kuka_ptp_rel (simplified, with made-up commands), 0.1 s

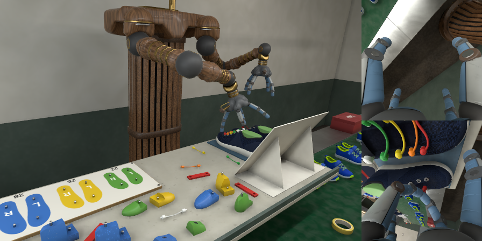R joints 9 84 -107 121 52 -68 -8, 474 212 102, 27 33 -90, -65 75 8, 0, tips 0 -9 165, 131 0 169, 0 6 166, -131 0 168. L joints -56 -66 102 135 81 -115 97, 267 605 220, 0 0 -100, 0 -100 0, 195, tips 0 110 179, 110 0 179, 0 -110 179, -110 0 179. Torso joints 492. Base. Camera 1336 -947 557, -74 60 -31, 62 79 4

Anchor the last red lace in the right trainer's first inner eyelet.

R: PTP_REL {A1 0.20, A2 -0.01, A3 -0.05, A4 0.32, A5 -0.10, A6 -0.10, A7 0.10}
L: PTP_REL {A1 0.01, A2 0.01, A3 -0.01, A4 -0.04, A5 -0.02, A6 0.01, A7 -0.05}
